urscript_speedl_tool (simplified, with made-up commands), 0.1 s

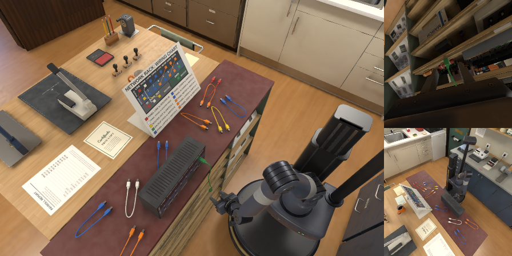R 132 1301 493, -43 64 63, -84 -3 -54, 50. Base. Camera 2005, 0 82 58, 100 0 0

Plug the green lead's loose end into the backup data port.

speedl(in_tool([0.002, -0.006, 0.013, 0.00, 0.00, 0.00]), a=5)
rq_move(132)
set_base([0.000, 0.000, 0.00])
